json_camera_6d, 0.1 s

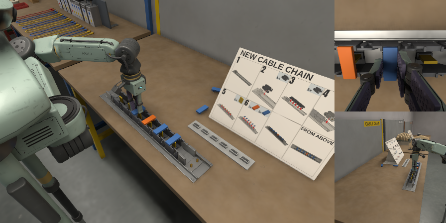R -121 -18 873, 4 73 68, -66 -50 57, 21. Base. Camera 643, -4 -74 -67
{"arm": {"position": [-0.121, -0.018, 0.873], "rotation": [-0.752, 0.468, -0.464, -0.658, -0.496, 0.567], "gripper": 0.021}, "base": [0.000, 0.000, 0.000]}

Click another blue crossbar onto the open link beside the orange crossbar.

{"arm": {"position": [-0.120, -0.012, 0.878], "rotation": [-0.753, 0.468, -0.462, -0.657, -0.495, 0.568], "gripper": 0.000}, "base": [0.000, 0.000, 0.000]}
